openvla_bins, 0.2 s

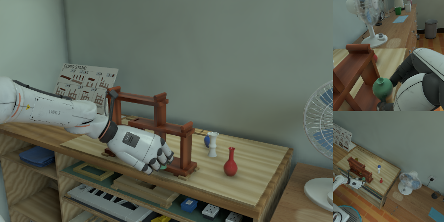R -16 150 934, 38 52 77, 84 16 -52, 13, tips 22 42 176, 22 89 178, 10 64 88, -14 61 80, -31 60 72. Base. Camera 475, 0 -96 -28

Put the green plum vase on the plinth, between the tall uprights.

128 128 129 128 128 128 0 128 128 128 128 128 128 128 128 128 128 128 128 128 128 128 128 128 128
